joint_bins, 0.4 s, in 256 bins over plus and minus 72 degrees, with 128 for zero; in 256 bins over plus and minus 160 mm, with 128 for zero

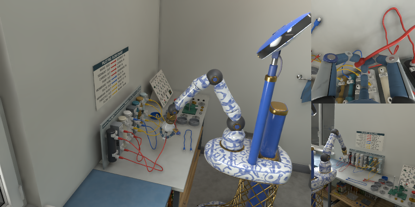R joints -9 23 0 119 -17 27 -9, 508 35 173, 23 -10 -97, 83 54 14, 7, tips 0 -16 133, 7 7 129, -5 7 130. Torso joints 594. Base. Camera 174 1535 1158, 23 -87 -43, -96 -27 2

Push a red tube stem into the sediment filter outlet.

145 123 146 123 111 118 65 29 128 128 128 128 128 128 128 128 128 128 128 128 128
